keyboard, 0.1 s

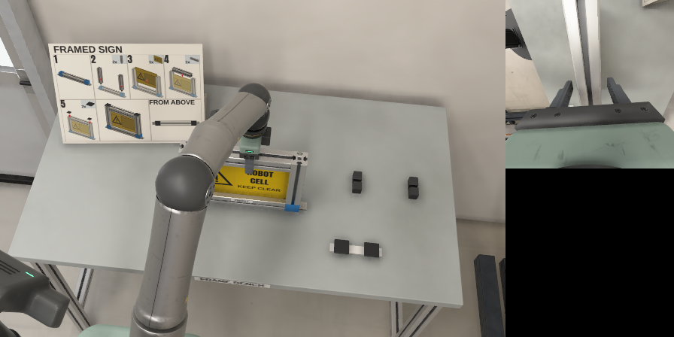R 25 1252 831, -1 100 0, 10 0 99, 66. Camera 1475, 2 84 54, 100 -2 0

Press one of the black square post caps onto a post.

> d1 r8
